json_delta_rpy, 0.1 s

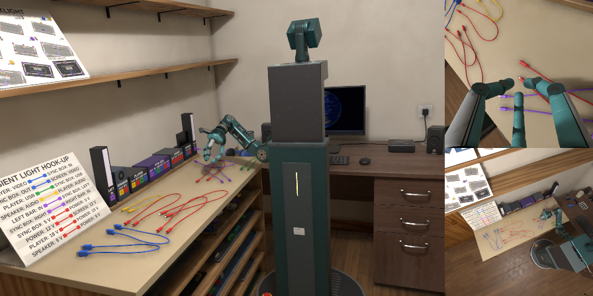R 4 473 925, -55 23 -80, 83 11 -54, 20, tips 0 -18 153, 16 9 153, -16 9 152. Base. Camera -1595 -307 1426, 89 39 -25, 38 -92 -9

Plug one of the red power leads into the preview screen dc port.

{"base": {"forward": 9.5, "left": 0.0, "turn_left": -0.1}}
